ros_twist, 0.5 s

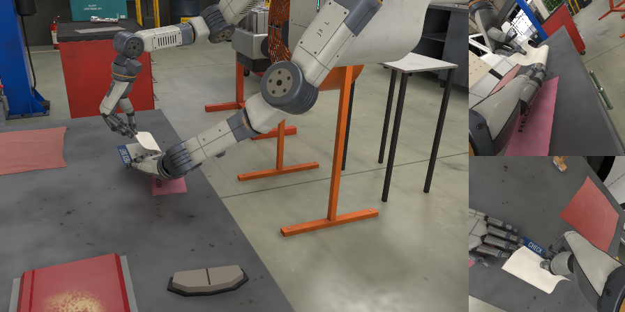R 450 -261 945, -39 -1 -92, 92 4 -39, 0, tips 15 39 125, 22 49 125, 4 48 126, -12 47 122, -28 49 109. L 405 -120 838, 8 -30 -95, -25 92 -31, 30, tips 56 -104 74, 27 -143 97, 4 -153 102, -17 -144 97, -40 -123 85. Camera 554 817 1359, -31 -85 -42, -94 34 0

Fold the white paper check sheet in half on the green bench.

right_twist: {linear: {x: 0.012, y: 0.002, z: -0.028}, angular: {x: -0.01, y: 0.02, z: 0.00}}
right_gripper: {position: 0.000}
right_thumb: {thumb_x: 0.000, thumb_y: 0.000, thumb_z: 0.000}
right_index: {index_x: 0.000, index_y: 0.000, index_z: 0.000}
right_middle: {middle_x: 0.000, middle_y: 0.000, middle_z: 0.000}
right_ring: {ring_x: 0.000, ring_y: 0.000, ring_z: 0.000}
right_little: {little_x: 0.000, little_y: 0.000, little_z: 0.000}
left_twist: {linear: {x: 0.000, y: 0.000, z: 0.000}, angular: {x: 0.00, y: 0.00, z: 0.00}}
left_gripper: {position: 0.015}
left_thumb: {thumb_x: 0.000, thumb_y: 0.000, thumb_z: 0.000}
left_index: {index_x: 0.000, index_y: 0.000, index_z: 0.000}
left_middle: {middle_x: -0.001, middle_y: -0.004, middle_z: -0.001}
left_ring: {ring_x: 0.000, ring_y: 0.000, ring_z: 0.000}
left_little: {little_x: 0.000, little_y: 0.000, little_z: 0.000}
